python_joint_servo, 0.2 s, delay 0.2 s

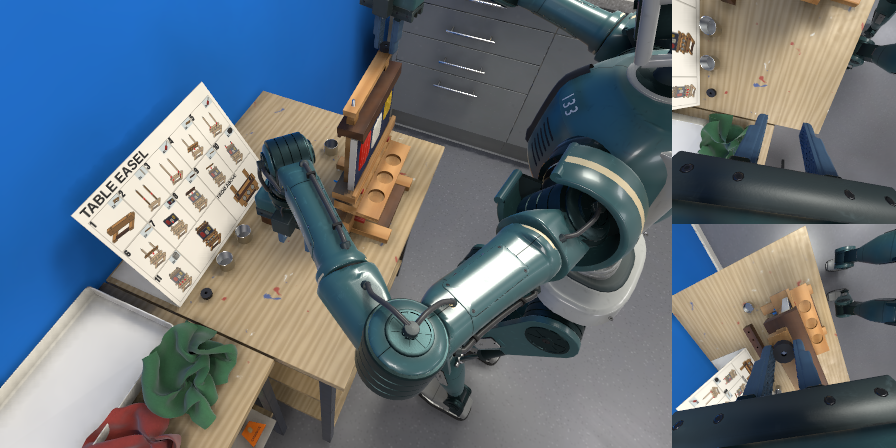R joints 95 7 -64 72 87 -116 152, 489 -12 398, 0 1 -100, -100 -6 0, 24. L joints 120 78 -117 110 96 -90 -45, 395 394 259, 0 0 -100, -97 -25 0, 40. Torso joints 419. Base. Camera 89 699 921, 34 -46 -82, -80 -60 1
right.servo_j([1.665, 0.122, -1.121, 1.251, 1.515, -2.028, 2.652])
right.gripper.move(0.024)
left.servo_j([2.089, 1.361, -2.048, 1.916, 1.678, -1.562, -0.789])
left.gripper.move(0.040)
torso.move(0.419)
base.move(0.000, 0.000, 0.000)

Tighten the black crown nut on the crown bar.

right.gripper.move(0.036)
